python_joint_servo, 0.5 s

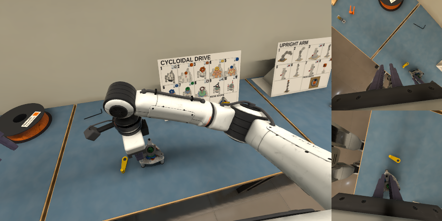R joints 62 3 -73 96 63 -107 163, 372 50 115, 0 0 -100, 98 21 0, 15. L joints 109 74 -83 125 -71 107 -71, 330 311 305, 0 0 -100, 82 -58 0, 21. Torso joints 389. Base. Head -9 48. Camera 148 -12 577, 66 -10 -74, -15 -99 0
right.servo_j([1.089, 0.048, -1.268, 1.674, 1.100, -1.865, 2.840])
right.gripper.move(0.015)
left.servo_j([1.901, 1.283, -1.457, 2.182, -1.231, 1.865, -1.231])
left.gripper.move(0.021)
torso.move(0.389)
base.move(0.000, 0.000, 0.000)
head.move(-0.149, 0.839)

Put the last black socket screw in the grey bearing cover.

right.servo_j([1.142, 0.074, -1.271, 1.696, 1.163, -1.865, 2.837])
left.servo_j([1.903, 1.282, -1.456, 2.181, -1.229, 1.867, -1.230])
head.move(-0.151, 0.838)
